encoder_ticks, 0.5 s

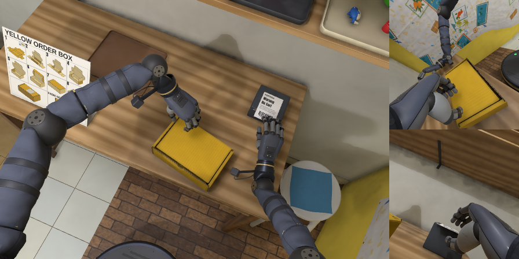R joints 68 34 -114 63 -66 -56 170, 749 -215 880, 87 28 -41, 44 -3 90, 34, tips 15 22 124, 21 71 125, 4 72 125, -12 72 122, -27 74 109. L joints 82 18 -80 55 114 -78 -70, 612 43 947, 0 0 -100, 22 97 0, 34, tips 15 -23 124, 21 -72 125, 4 -71 125, -12 -72 122, -27 -75 109. Torso joints 677. Base. Camera 230 -85 1812, 40 8 -91, 36 -93 8
2823,2436,754,2764,1294,1411,3977,34,15,22,124,21,71,125,4,72,125,-12,72,122,-27,74,109,2982,2252,1135,2670,3349,1164,1247,34,15,-23,124,21,-72,125,4,-71,125,-12,-72,122,-27,-75,109,677,0,0,2048

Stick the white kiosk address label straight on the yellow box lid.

2732,2412,960,2664,1125,1523,4017,34,15,22,124,21,71,125,4,72,125,-13,72,122,-27,75,109,2983,2252,1135,2668,3350,1163,1247,34,15,-22,124,21,-71,125,4,-71,125,-13,-72,122,-27,-74,109,675,0,0,2048
